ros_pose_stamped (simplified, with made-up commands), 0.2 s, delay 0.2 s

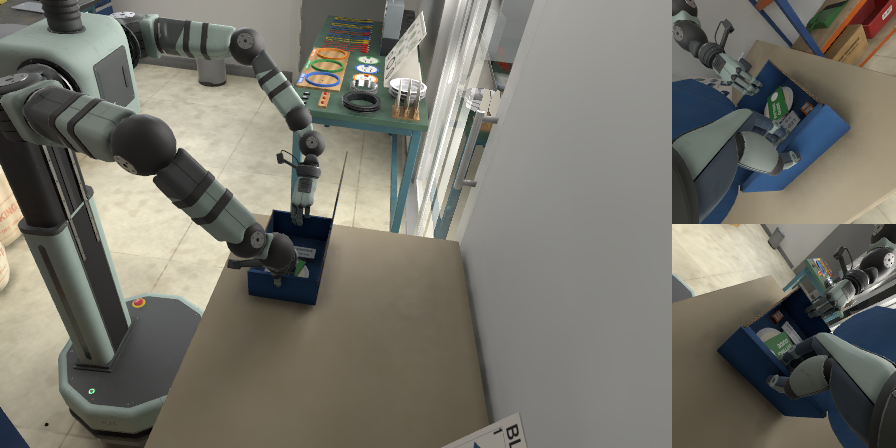R 528 -217 886, 0 1 -100, 7 100 1, 6, tips 13 29 104, 18 47 105, 3 47 105, -11 47 103. L 543 11 885, 0 0 -100, 4 100 0, 6, tips 12 -29 104, 19 -47 105, 5 -48 105, -9 -35 49. Base. Camera 633 -925 1628, 1 78 -62, 99 6 9
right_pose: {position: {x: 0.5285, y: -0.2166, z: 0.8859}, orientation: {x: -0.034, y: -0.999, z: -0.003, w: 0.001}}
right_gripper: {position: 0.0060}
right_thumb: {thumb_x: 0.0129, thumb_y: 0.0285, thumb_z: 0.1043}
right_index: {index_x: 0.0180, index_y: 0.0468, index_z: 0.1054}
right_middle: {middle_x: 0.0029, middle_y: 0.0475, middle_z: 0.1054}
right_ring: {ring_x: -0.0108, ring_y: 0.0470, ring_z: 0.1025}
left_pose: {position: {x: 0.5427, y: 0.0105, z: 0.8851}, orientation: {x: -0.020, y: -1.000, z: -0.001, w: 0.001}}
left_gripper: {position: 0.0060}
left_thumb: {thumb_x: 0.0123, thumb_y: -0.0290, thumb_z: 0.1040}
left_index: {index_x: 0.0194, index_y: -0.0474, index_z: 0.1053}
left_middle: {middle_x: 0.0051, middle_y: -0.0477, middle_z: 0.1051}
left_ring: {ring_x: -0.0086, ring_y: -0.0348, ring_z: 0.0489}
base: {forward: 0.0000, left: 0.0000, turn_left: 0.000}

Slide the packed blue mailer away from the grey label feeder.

right_pose: {position: {x: 0.5379, y: -0.2141, z: 0.8862}, orientation: {x: -0.034, y: -0.999, z: -0.002, w: 0.001}}
right_gripper: {position: 0.0000}
right_thumb: {thumb_x: 0.0139, thumb_y: 0.0374, thumb_z: 0.1013}
right_index: {index_x: 0.0176, index_y: 0.0423, index_z: 0.1039}
right_middle: {middle_x: 0.0030, middle_y: 0.0460, middle_z: 0.1049}
right_ring: {ring_x: -0.0099, ring_y: 0.0440, ring_z: 0.1015}
left_pose: {position: {x: 0.5525, y: 0.0129, z: 0.8851}, orientation: {x: -0.019, y: -1.000, z: 0.000, w: 0.001}}
left_gripper: {position: 0.0000}
left_thumb: {thumb_x: 0.0143, thumb_y: -0.0400, thumb_z: 0.1010}
left_index: {index_x: 0.0184, index_y: -0.0414, index_z: 0.1033}
left_middle: {middle_x: 0.0051, middle_y: -0.0407, middle_z: 0.1021}
left_ring: {ring_x: -0.0086, ring_y: -0.0358, ring_z: 0.0479}
